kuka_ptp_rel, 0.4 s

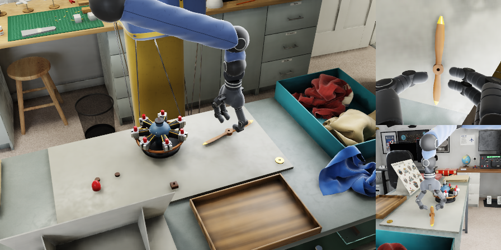R joints 97 13 -113 98 -69 5 -21, 721 51 57, -2 -1 -100, -97 -25 2, 42, tips 0 -33 159, 15 31 160, -15 32 160. Torso joints 730. Base. Camera 1807 -509 1014, -74 26 -62, 35 94 -1

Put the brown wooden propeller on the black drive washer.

PTP_REL {A1 -2.37, A2 -0.35, A3 -1.06, A4 -1.33, A5 1.28, A6 -1.98, A7 -0.89}
GRIP(42.2)
